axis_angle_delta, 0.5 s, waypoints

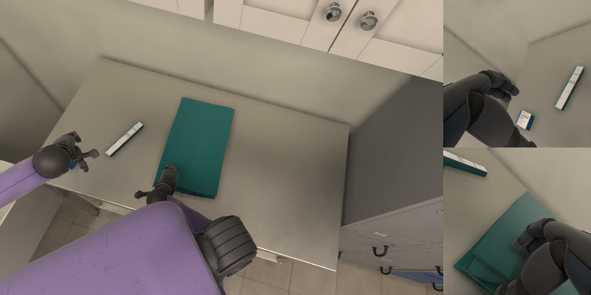R 363 -221 31, 9 -7 -99, 75 -65 11, 50, tips 17 7 106, 26 73 107, 7 73 107. L 477 -11 277, 0 0 -100, -100 0 0, 83, tips 17 11 104, 26 -92 107, 7 -92 107. Camera 20 -188 1034, 34 -26 -91, -48 -87 7

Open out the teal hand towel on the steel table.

right position: 0.6 -0.5 0.1; gripper: 3.5; thumb: 0.0 0.5 0.0; index: 0.0 -1.0 0.0; middle: 0.0 -1.0 0.0
left position: 0.0 0.0 0.0; rotation: -0.27 -0.96 -0.07 0.1
